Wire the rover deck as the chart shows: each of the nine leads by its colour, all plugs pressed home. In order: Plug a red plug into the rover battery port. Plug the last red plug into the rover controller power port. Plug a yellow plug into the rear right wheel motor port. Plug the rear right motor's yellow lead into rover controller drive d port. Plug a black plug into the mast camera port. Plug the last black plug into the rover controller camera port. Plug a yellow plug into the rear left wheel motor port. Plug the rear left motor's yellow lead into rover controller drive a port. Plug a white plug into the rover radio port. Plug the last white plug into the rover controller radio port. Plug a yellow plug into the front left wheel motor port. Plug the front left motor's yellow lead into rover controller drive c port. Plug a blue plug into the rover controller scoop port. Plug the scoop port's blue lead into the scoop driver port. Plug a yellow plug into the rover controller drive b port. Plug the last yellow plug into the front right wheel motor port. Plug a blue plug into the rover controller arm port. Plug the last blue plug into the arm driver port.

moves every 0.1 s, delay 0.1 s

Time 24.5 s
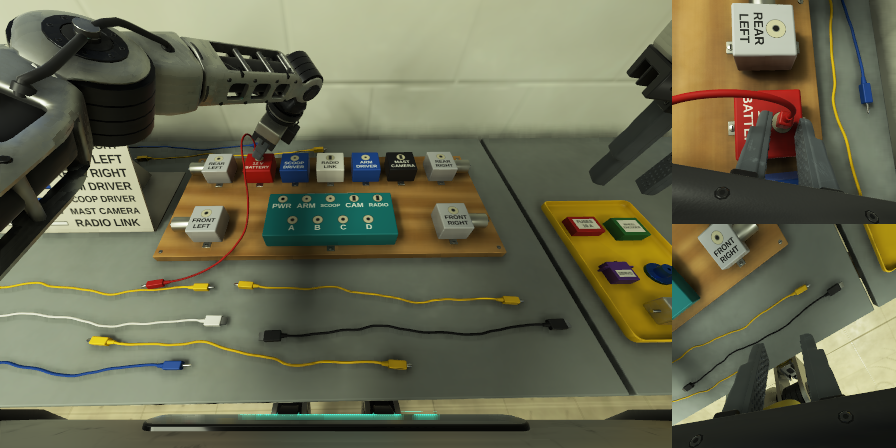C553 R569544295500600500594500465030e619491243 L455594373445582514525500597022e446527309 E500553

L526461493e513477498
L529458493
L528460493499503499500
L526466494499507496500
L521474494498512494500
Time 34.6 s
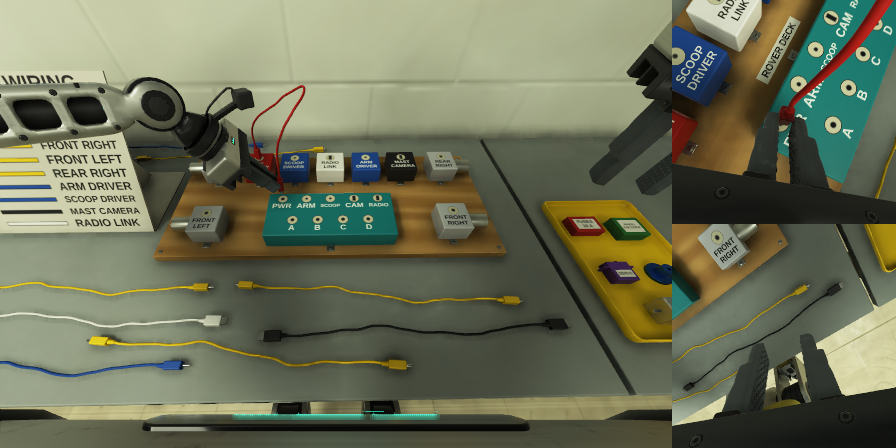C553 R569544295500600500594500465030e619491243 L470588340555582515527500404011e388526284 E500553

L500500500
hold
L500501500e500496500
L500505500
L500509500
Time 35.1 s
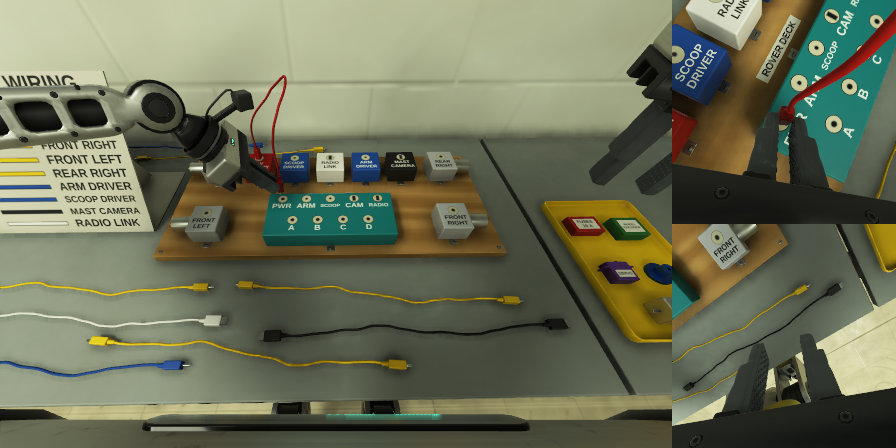C553 R569544295500600500594500465030e619491243 L470589340555582515527500404011e388526284 E500553

L499509499
L499507500
L500507500
L500508500
L500506500
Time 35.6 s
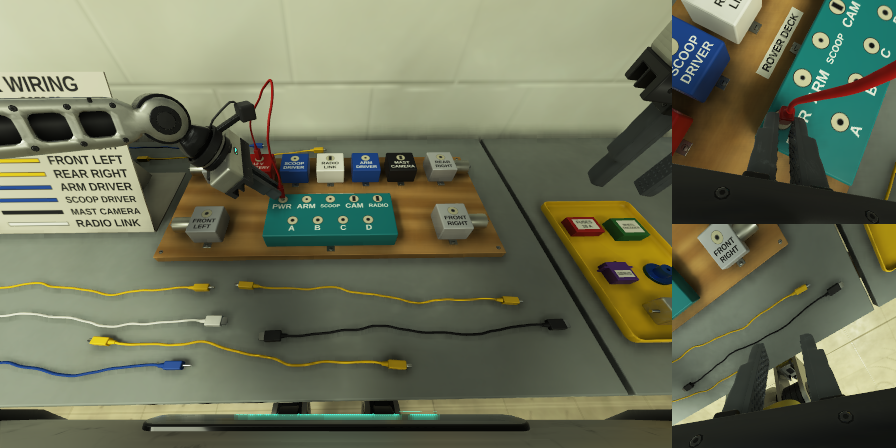C553 R569544295500600500594500465030e619491243 L470593340555582515527500404011e388527285 E500553

hold
hold
L500505500
L500507500
L500510500
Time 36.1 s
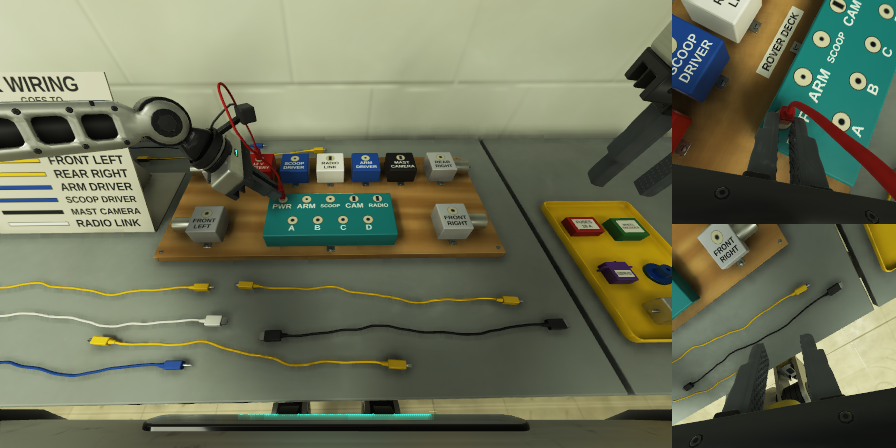C553 R569544295500600500594500465030e619491243 L470593340556582515527500404011e388528285 E500553

L501512500
L501514500
L501511500
hold
hold
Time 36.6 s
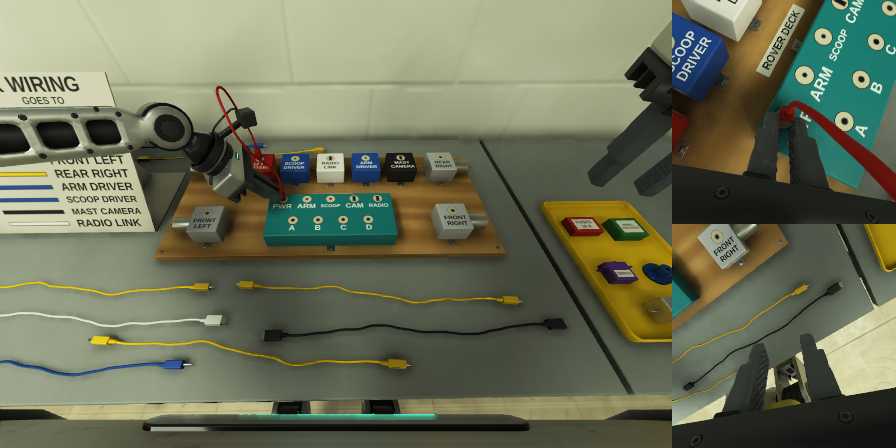C553 R569544295500600500594500465030e619491243 L470595340556581516527501404011e388529285 E500553

hold
L500504500
L500499500
L500498500
hold
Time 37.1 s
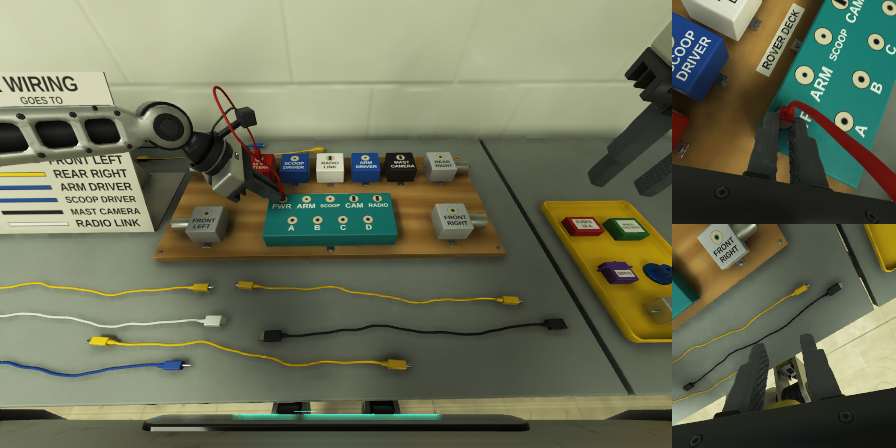C553 R569544295500600500594500465030e619491243 L470595340556582515527500404011e388529285 E500553

hold
hold
R488498501505501506500 L500498500500500500511
R476496502509503513500
R472495502510504517500
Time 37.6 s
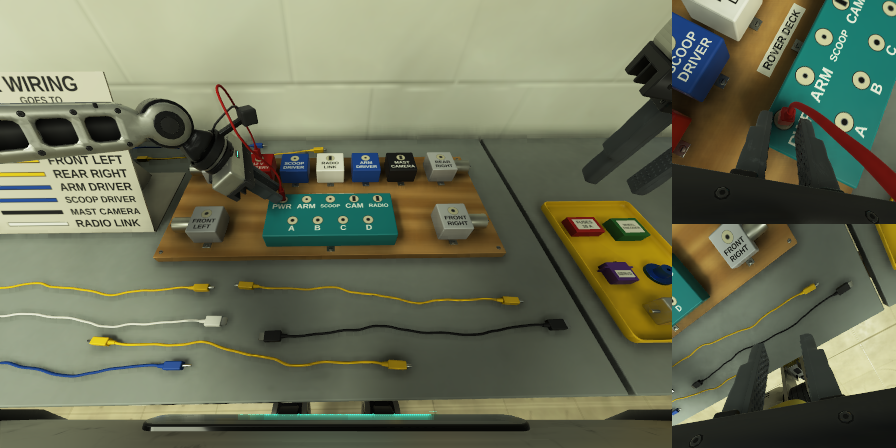C553 R566544296494600505593507464030e619492242 L470594340555582515527500404022e389528285 E500553

R473495502509504518500
R473496502507504518500
R474497501505504518500 L498499499
R476497501504504519500 L490487497
R478496501502504519500 L482473495
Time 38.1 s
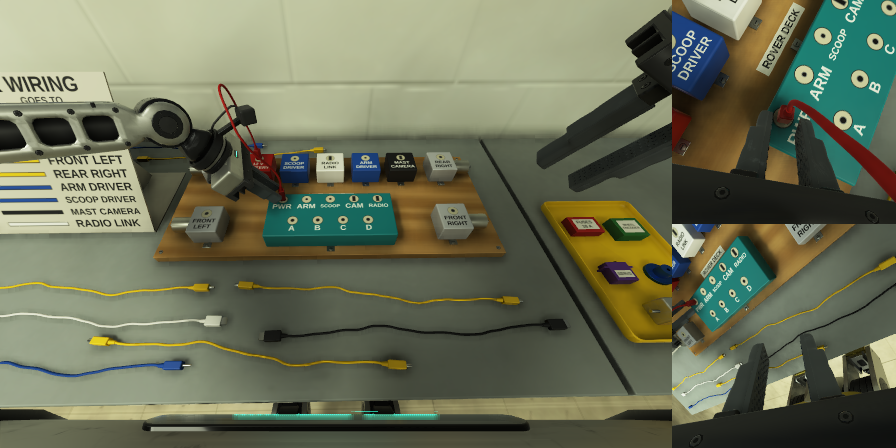C553 R552541297463591519582541460030e625503239 L469594339555582515527500404022e388528285 E500553

R480496500500505519500 L476463493e483485477
R481497500499504519500 L473460492
R483497500498504519500 L472459494499498501500
R486497500497503518500 L475462496499496502500
R491498500498501511500 L485478498499497502500
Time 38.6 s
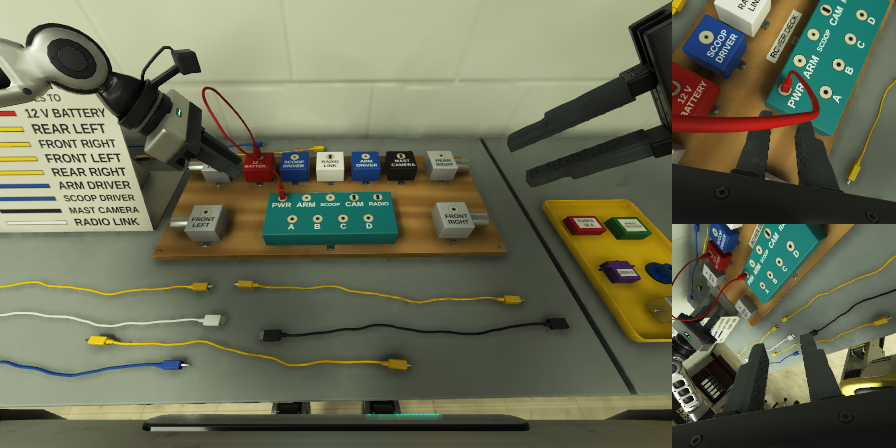C553 R541538297436573523559566454030e628517238 L455572336554583516529500404022e380521273 E500553

L495493499
R500500501500500501500e500500499
Re500498497
R500500500e500494496
Re499489495
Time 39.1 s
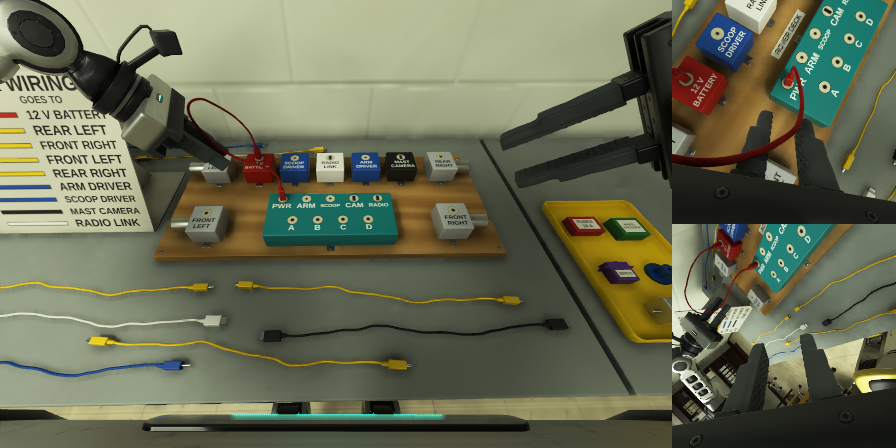C553 R540538297431568522554570453030e629522238 L453569336553583517531500405022e378520271 E500553

R499500500500500501491 L498497501500498501500
R494499499498500508500 L492487502499492504500
R489497499497499515500e499562519 L486476502497487507500
R486496499496498519500e494566519 L484470502496484508500
R482496499496496519500e492547513 L484469501496484508500
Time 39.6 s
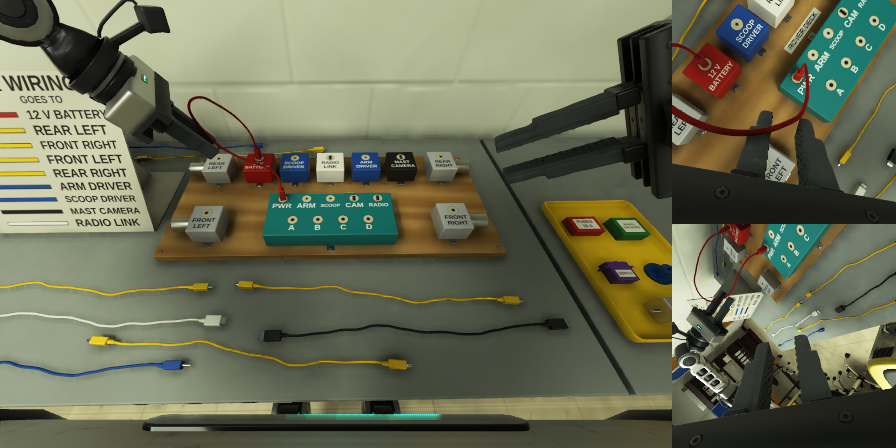C553 R536538297421558520543576452021e629532240 L449562337544587521543500410022e378518270 E500553

R474497498496494517500e493524514 L485469500495484508500
R464496497496492515500e491521526 L486469498495484507500
R457497498493492515500e482529539 L486471495494484507500
R452497498489493514500e475533545 L483473491494484507500
R447497497487495513500 L479478485493484506500
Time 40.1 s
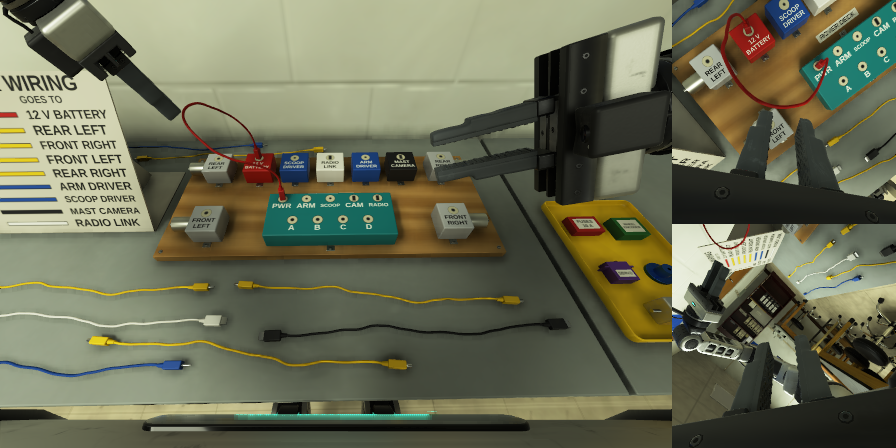C553 R519536296405532504525581447021e623551253 L441546335525594523568500427022e380509269 E500553

R444497497486497511500 L476484480493484506500
R443498498485499509500 L474493477493484506500
R446502499483501507500 L474501476492485505500
R453510499482503504500 L476511476492485504500
R463520500482505500500 L479519478492484504500
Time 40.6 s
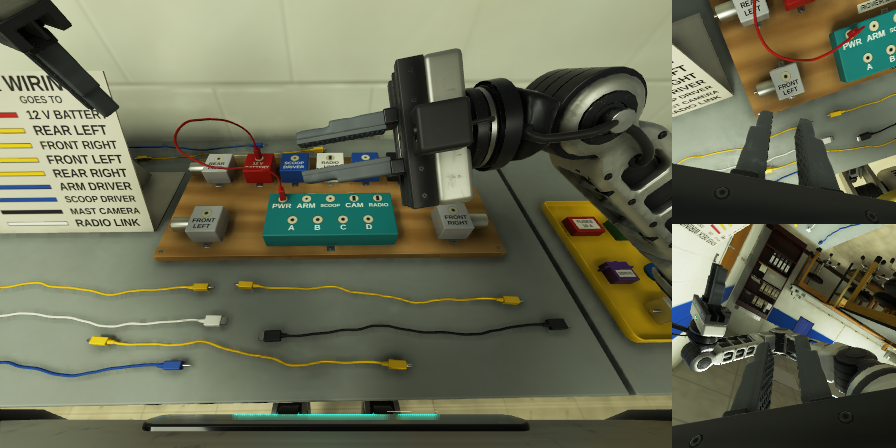C553 R489536295401515494514566426021e604564277 L427541324509598515587500451022e378507264 E500553

R474529501482506496500 L485525481491484504500
R483535502482507493500 L491529484491484503500e497505495
R490539502483508492500 L496532487491484503500
R493542501484508491500 L499532489491484502500
R493544501485508490500 L501533491491485502500
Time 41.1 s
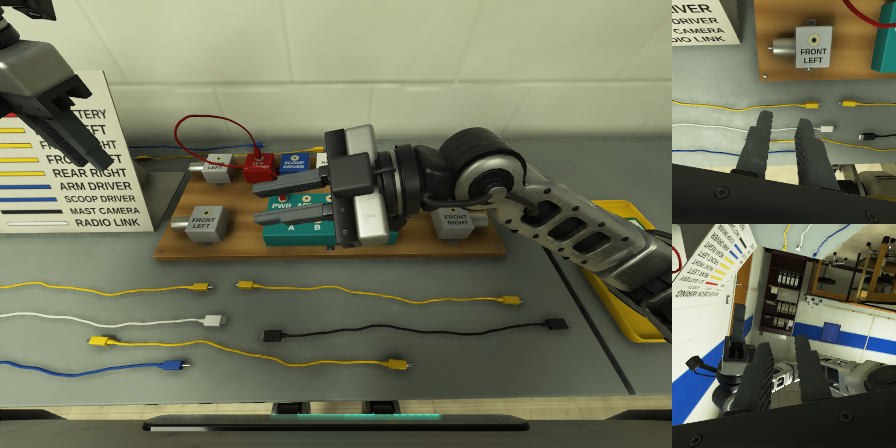C553 R478553295403523500509538408021e596569281 L421556315500600500598500479022e375511260 E500553

R493546502486509489500 L502529492492487501500
R493548501487509488500 L501517495496492500500
R493548501487510488500 L501505498499497500500
R492548501488510488500 L500500499
R492548501489510488500
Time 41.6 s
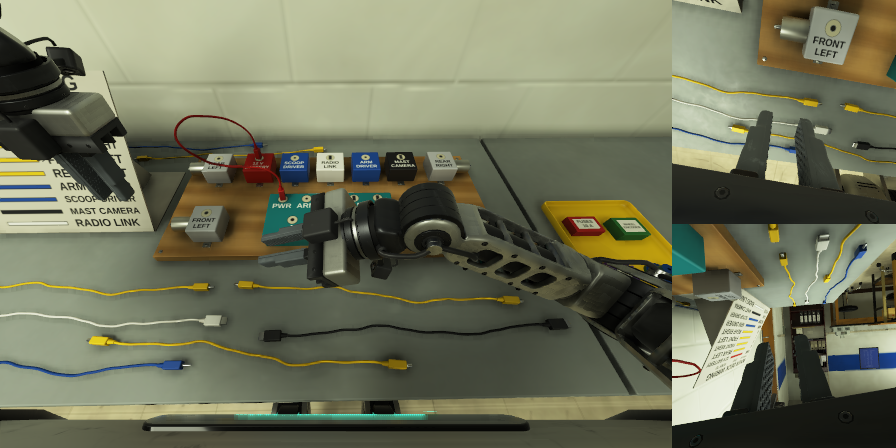C553 R474579296410543507498512401021e590578277 L422566312500600491600500495022e376514262 E500553

R493544501491510489500
R493538501493508490500
R491531501496505494500
R490524501
R494513500
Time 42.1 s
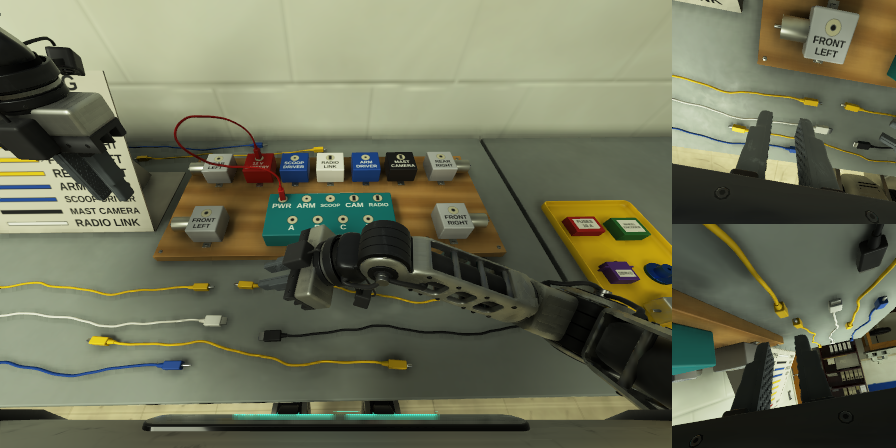C553 R469599296419558512485500401021e581586272 L422565312500600491600500495022e375514262 E500553

hold
R500500500
hold
R497502501
R487507503499498501500
R477513504499496501500
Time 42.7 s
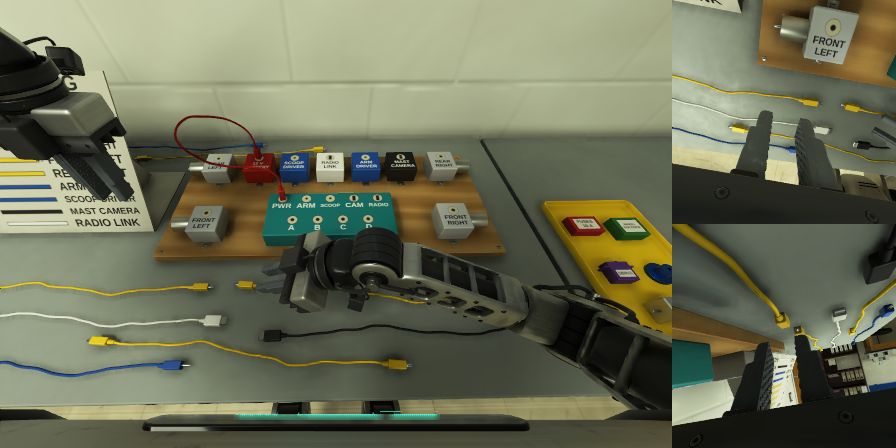C553 R467602297419558512485500401021e580587272 L422565312500600491600500495022e375514262 E500553

R476516504500496500500
R481516503
R489513501500499500500
R494510500
R497505501
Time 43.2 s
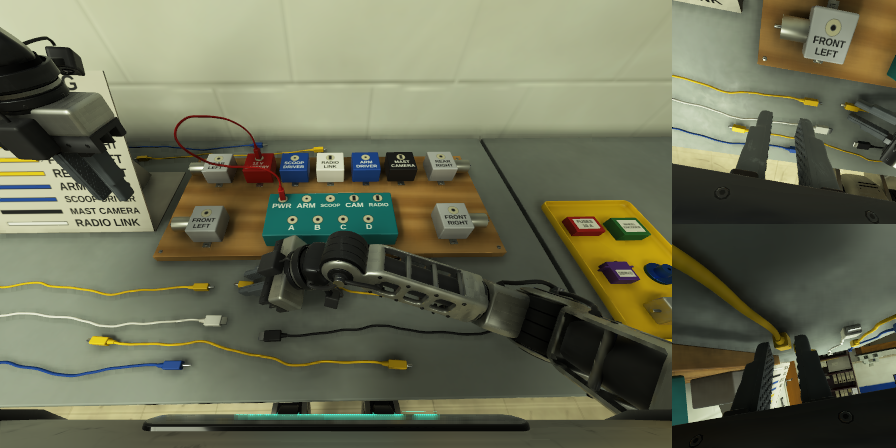C553 R457610298418557508490499400021e571589274 L422565312500600491600500495022e375514262 E500553

hold
R500502500
R500502500500500500479
hold
hold
hold
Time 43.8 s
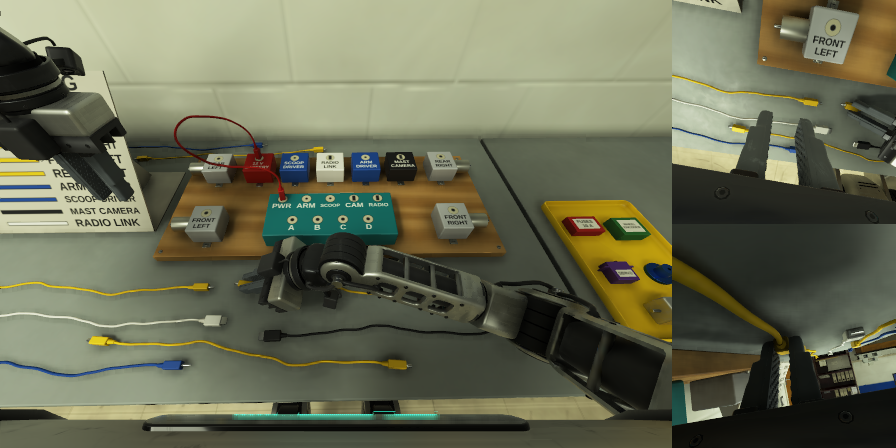C553 R457611298418557508490500400011e570589274 L422565312500600491600500495022e375514262 E500553

hold
hold
R505486499500499496500e501492511
R510470498499497492500
R516459502499495488500
R521457505499494485500
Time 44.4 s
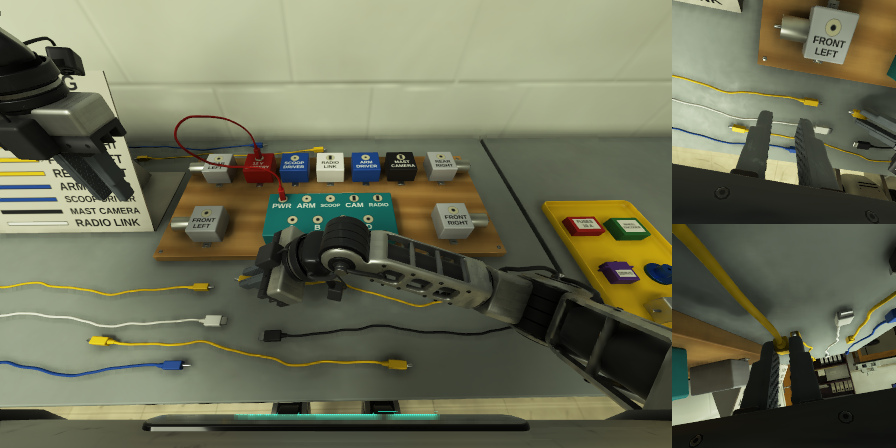C553 R460602298423563505493500400011e571586278 L422565312500600491600500495022e375514262 E500553

R526457509500493483500
R529460514500492482500
R534467519500492482500
R539474523501493482500
R544484527501493482500
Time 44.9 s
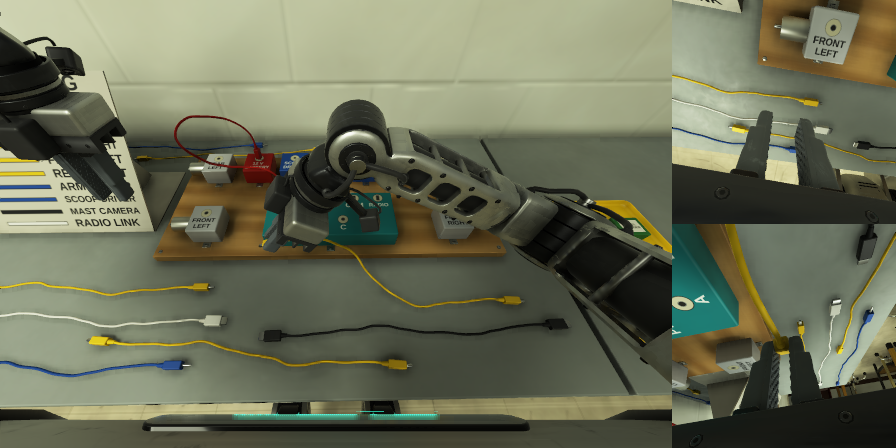C553 R476582305446584497506500400011e570567296 L422565312500600491600500495022e376514262 E500553

R547492530502493482500
R548498531502493482500
R548500532503493483500
R547501533503493483500e513475504
R547501534504493483500e514470504
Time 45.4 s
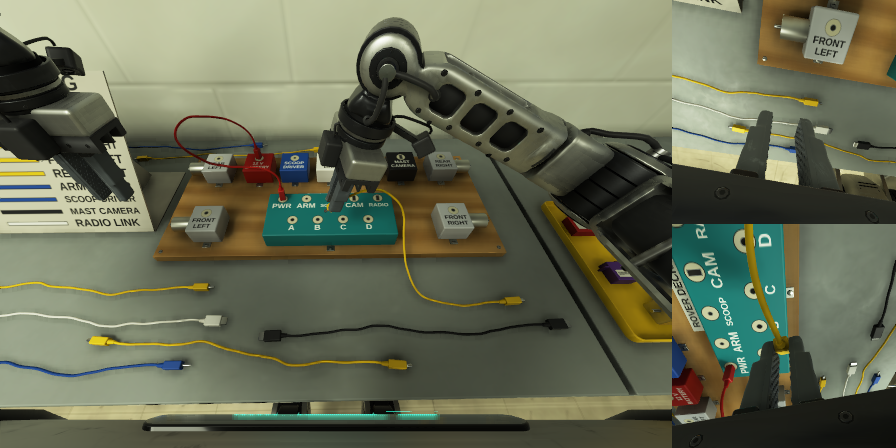C553 R501579321476597495519500402011e577552301 L422565312500600491600500495022e375514262 E500553

R547501534504493483500e515465503
R547500535505494484500e510471502
R546499536505494484500e507474501
R545500536505493484500e506476500
R545500537506493484500e502481501
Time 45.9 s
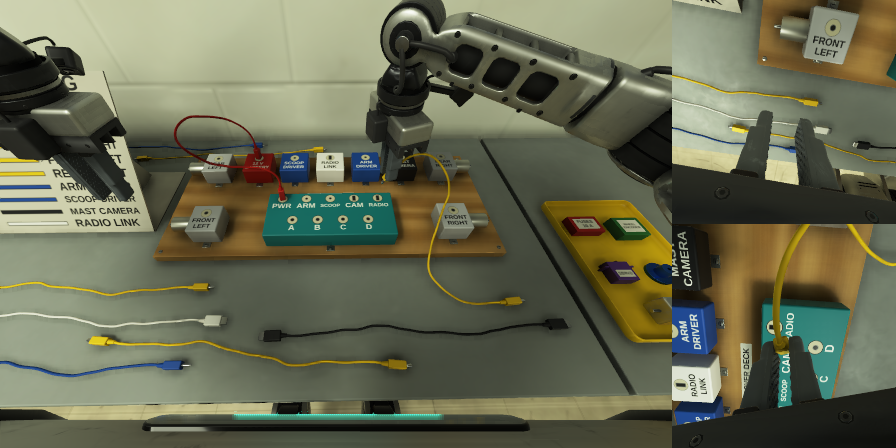C553 R526579340507600502531499405011e584536302 L422565312500600491600500495022e375513262 E500553

R544499537507494484500
R543498538507494485500
R542498539507493485500
R541500540508493485500
R539503539508493485500
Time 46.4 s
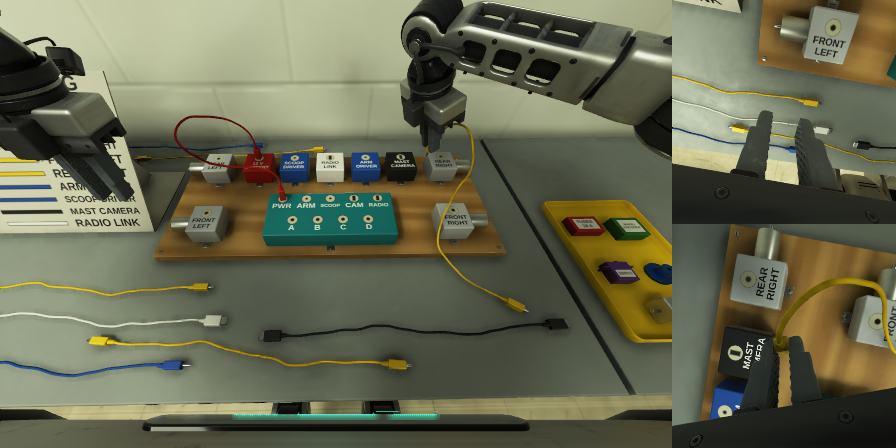C553 R550579360534593515543499410011e584529303 L422565312500600491600500495022e375514262 E500553

R533511535508493486500
R525519528507494488500
R513524516505497493500
R503523506
R498516500
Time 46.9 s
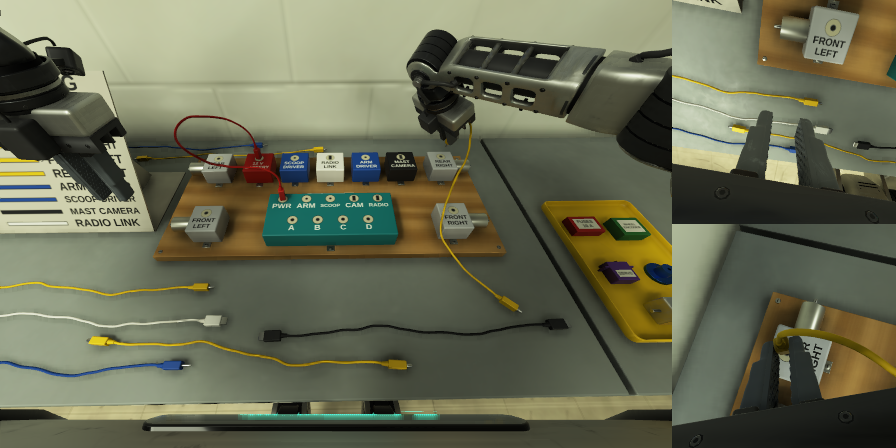C553 R564587374549582528550499413011e582531303 L422565312500600491600500495022e375514262 E500553

hold
hold
R500500500
R500501500
R499505501
R499509501
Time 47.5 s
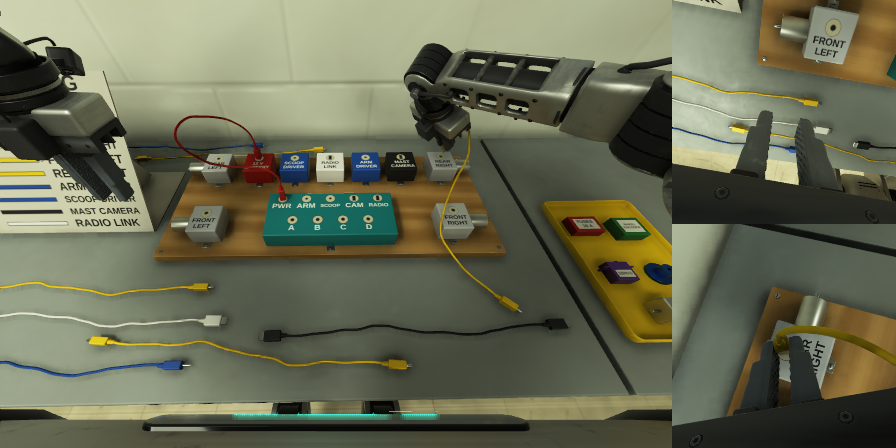C553 R564590374549582529550500414011e582533303 L422565312500600491600500495022e375514262 E500553

R499508501
R500506500
R500507500
R500508500
R500507500
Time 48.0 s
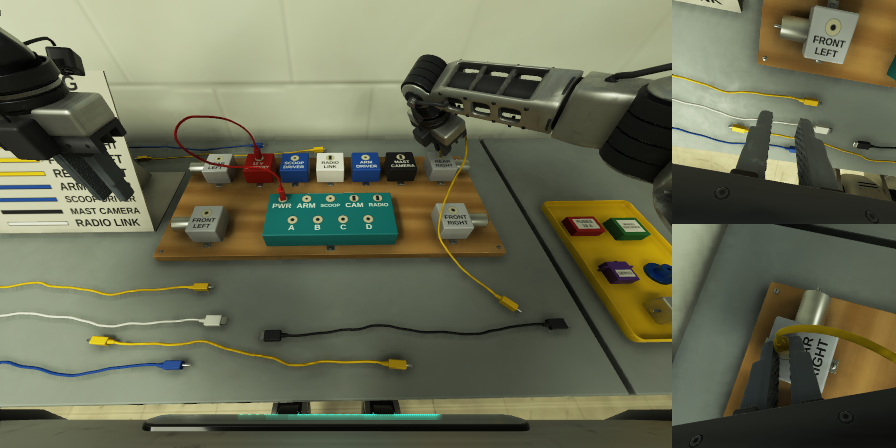C553 R564593375549582529550500413011e581535304 L422565312500600491600500495022e375514262 E500553

R500506500
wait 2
R500508500
R500511500
R501513500
R501515500
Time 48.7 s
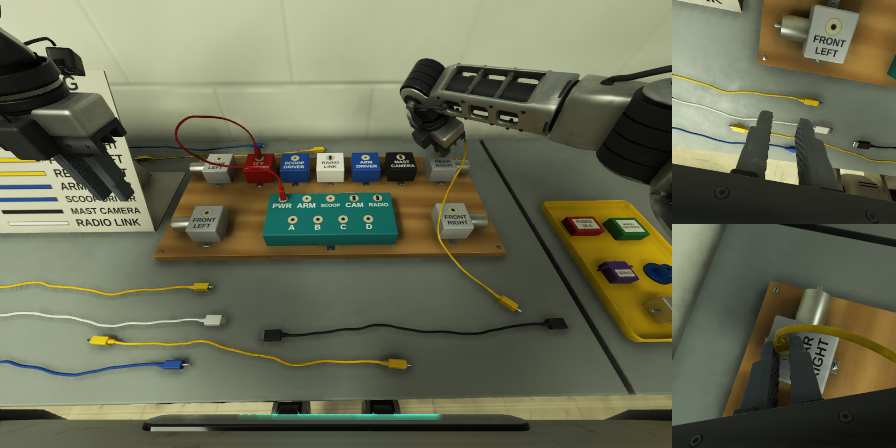C553 R564594375550582529550500413011e581535304 L422565312500600491600500495022e376514262 E500553

R501512500
hold
hold
R500505500
R500500500
R500499500
